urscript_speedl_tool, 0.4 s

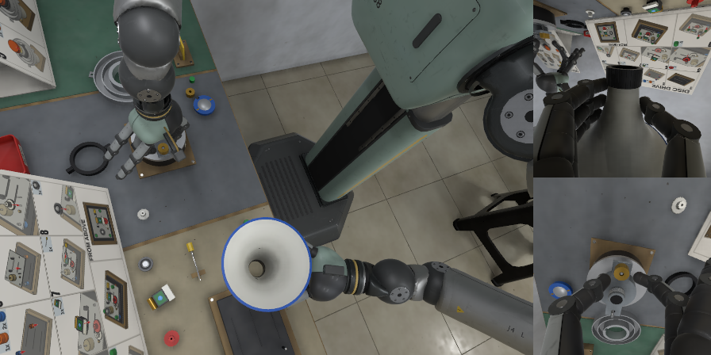R -86 666 308, 0 100 1, -80 1 -59, 29, tips 0 -24 145, 23 101 130, 0 22 146, -23 102 129. L 110 592 57, -99 12 10, -10 -3 -99, 38, tips 0 29 145, 23 -25 146, 0 -26 146, -23 -33 146. Base. Camera 766, 19 92 35, 98 -20 0

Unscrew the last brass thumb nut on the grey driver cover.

speedl(in_tool([0.001, -0.001, 0.025, 0.00, 0.00, 0.00]), a=5) # right
rq_move(215) # right
set_thumb([0.000, 0.013, 0.000]) # right
set_index([0.000, 0.000, 0.000]) # right
set_middle([0.000, -0.009, 0.000]) # right
set_ring([0.000, 0.000, 0.000]) # right
speedl(in_tool([0.000, 0.000, 0.000, 0.00, 0.00, 0.00]), a=5) # left
rq_move(208) # left
set_thumb([0.000, 0.000, 0.000]) # left
set_index([0.000, -0.002, -0.001]) # left
set_middle([0.000, 0.000, 0.000]) # left
set_ring([0.000, 0.002, -0.004]) # left
set_base([0.000, 0.000, 0.000])
